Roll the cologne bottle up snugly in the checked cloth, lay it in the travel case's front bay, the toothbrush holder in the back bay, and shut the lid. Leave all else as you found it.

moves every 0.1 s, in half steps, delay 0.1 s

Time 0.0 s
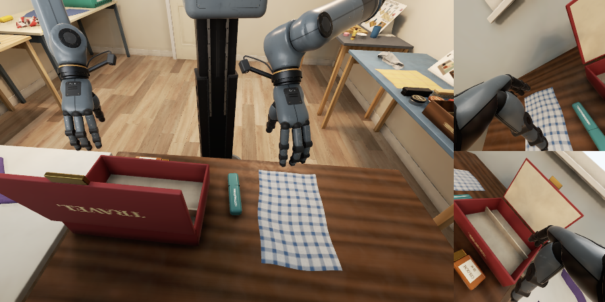C543 R414595369499600501521501402096t517487622i529606624m506607625r482607621e380484447 L534585348500600499479501598096t517513622i529394624m506393625r482393621e598518429

hold
L499500502
L494502505501498506500
L485506514505496513500
L477510523509494523500
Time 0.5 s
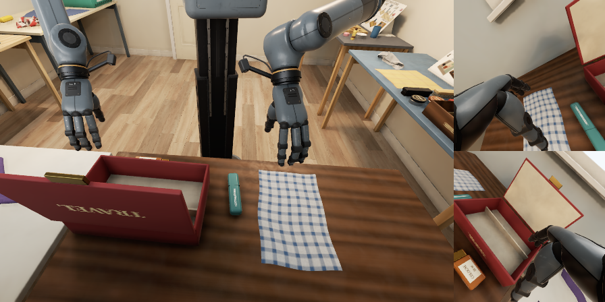C543 R414595369499600501521501402096t517487622i529606624m506607625r482607621e380484447 L533585349497600500478499598096t517513622i529394623m506393625r482393621e598519429

L470510530510490531500
L460508538514486541500
L452502545518482548500e518524524
L447494549522478556500e520526528
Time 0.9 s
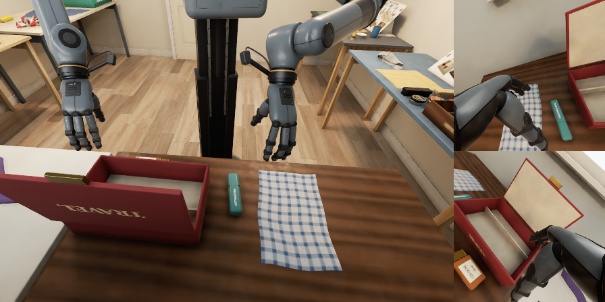C543 R414595369499600501521501402096t517487622i529606624m506607625r482607621e380484447 L525587356471595508472484595096t517513622i529394623m506393625r482393621e600523432

L444482551527472564500e521532536
L446470551531468569500e522538542
L451454547533462576500e524540550
L461440539538456579500e525540556
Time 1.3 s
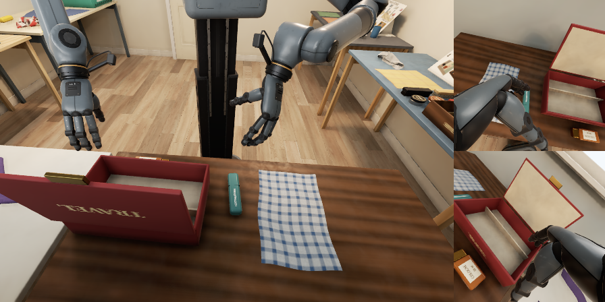C543 R414595369499600501521501402096t517487622i529606624m506607625r482607621e380484447 L511581368428568514469450581096t517513622i529394623m506393625r482393621e605530439

L476426528545452584500e523540562
L496416517549448589500e524538567
L518408505553444589500e523536573
L543408493556442591500e519534578
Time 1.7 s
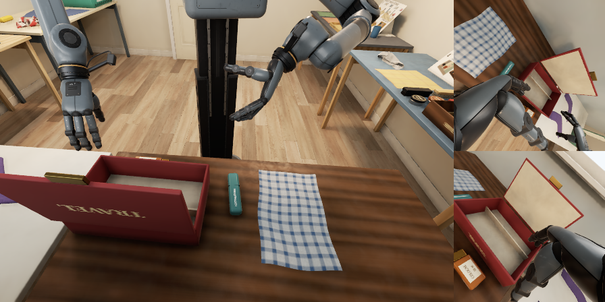C543 R414595369499600501521501402096t517487622i529606624m506607625r482607621e380484447 L507562372401509493489413548096t517513622i529394623m506393625r482393621e610538452

L570412482560440594500e517528582
L597424471562438593500e516524583
L622440467564438594500e513520584
L643458464564436594500e510514584
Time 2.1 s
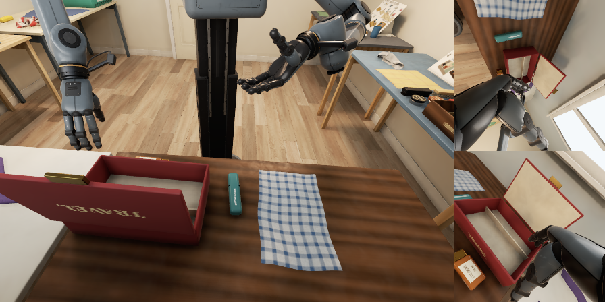C543 R414595369499600501521501402096t517487622i529606624m506607625r482607621e380484447 L525543366427461443541409511096t517513622i529394623m506393625r482393621e615543469

L661480466564434594500e507508582
L670504478564436594500e505504581
L673526491564436591500e502500579
L670546506561436588500e501494573
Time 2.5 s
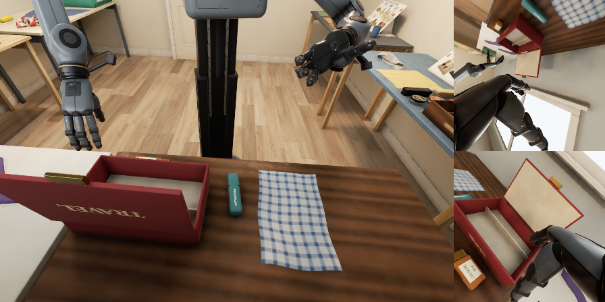C543 R414595369499600501521501402096t517487622i529606624m506607625r482607621e380484447 L562540358492472404588454507096t517513622i529394623m506393625r482393621e617543486

L658562523558436585500e501490570
L643574539556438584500e499486565
L621582553555440579500e498482559
L603584565553442575500e499480555
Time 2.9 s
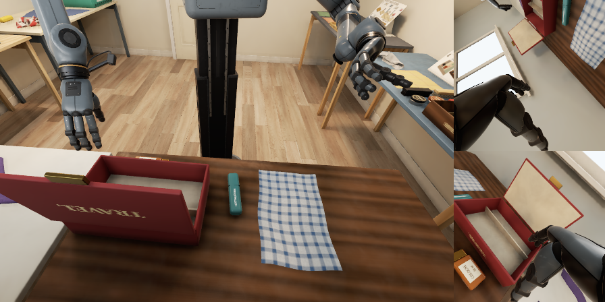C543 R414595369499600501521501402096t517487622i529606624m506607625r482607621e380484447 L597556365538526411591505540096t517513622i529394623m506393625r482393621e618540501

L580584574551446571500e498478552
L561580580548450564500e497476547
L542572581544454559500e496476541
L527564581543456554500e498476535
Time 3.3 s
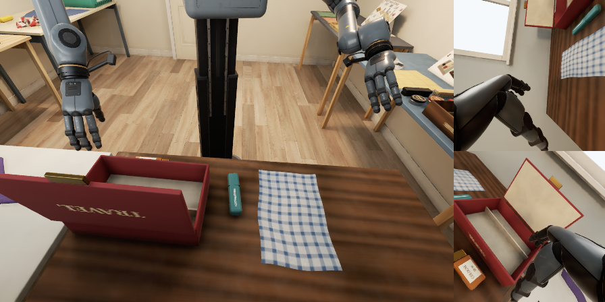C543 R414595369499600501521501402096t517487622i529606624m506607625r482607621e380484447 L613576382539575446561523576096t517513622i529394623m506393625r482393621e618535512

L515554578541460547500e499476530
L504546573537466542500e499476526
L497538565533470537500
L494530559529474532500
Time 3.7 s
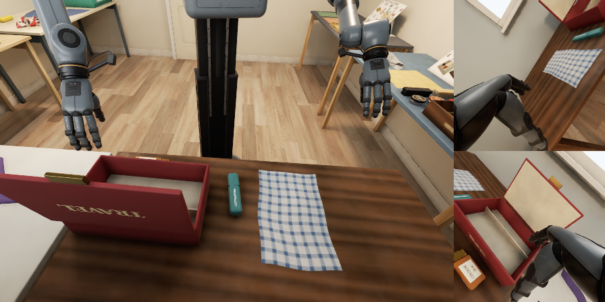C543 R414595369499600501521501402096t517487622i529606624m506607625r482607621e380484447 L615587398522595476532516593096t517513622i529394623m506393625r482393621e618529519

L494522549524480526500
L493516539518484520500
L493510529514488515500
L495506518510492510500
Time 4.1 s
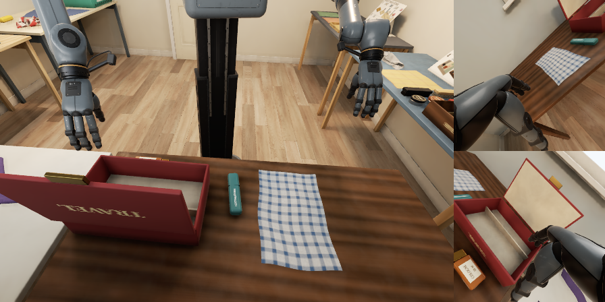C543 R414595369499600501521501402096t517487622i529606624m506607625r482607621e380484447 L612593410503600497513503599096t517513622i529394623m506393625r482393621e618526523

L497502508
hold
L500500500
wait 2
R514506512497504501500t500504501i500496501m500495500r500495500 Lt500495501i499505501m500506500r501506500
